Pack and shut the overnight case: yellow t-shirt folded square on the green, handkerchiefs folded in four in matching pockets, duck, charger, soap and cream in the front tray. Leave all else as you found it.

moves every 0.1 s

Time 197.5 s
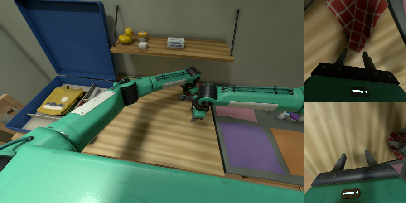C551 R557634336503599517515483597060e637554292 L562647384515598514558503418050e470583334 E509552

L500510507495503503500
L500509505495503503505
L500509502
L500508500
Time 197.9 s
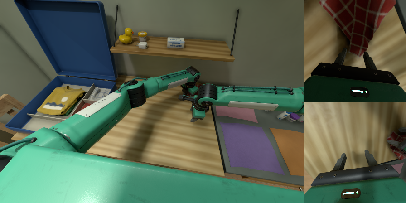C551 R557634336503599517515483597060e637554292 L563652386512599508555500417055e479583331 E509552

L500508500500500500497
L500506500
L500506499
L499505499
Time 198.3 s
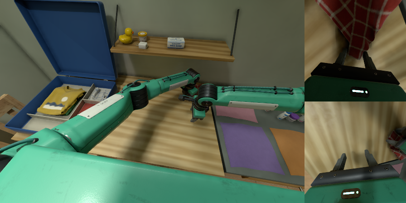C551 R557633336503599517515483597060e637554292 L564655386512599507555500417052e482584329 E509552

hold
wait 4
L498500498
hold
hold
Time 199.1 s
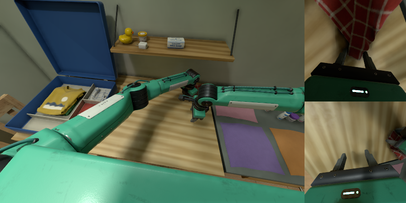C551 R557633336503599517515483597060e637554292 L564656386512599508555500416052e482584329 E509552

L498500498500500500494
hold
hold
hold
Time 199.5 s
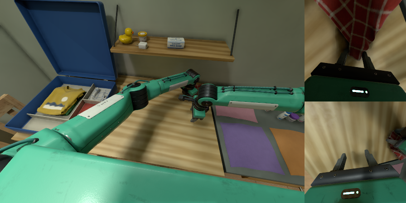C551 R557633336503599517515483597060e637554292 L564656386512599508555500416046e482584329 E509552

L498500499500500500494
hold
hold
hold
L498500499500500500495
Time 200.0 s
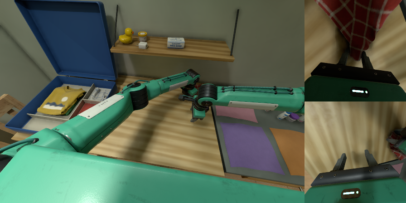C551 R557633336503599517515483597060e637554292 L564656386512599508555500416036e482584329 E509552

hold
hold
hold
L498500499500500500495
hold
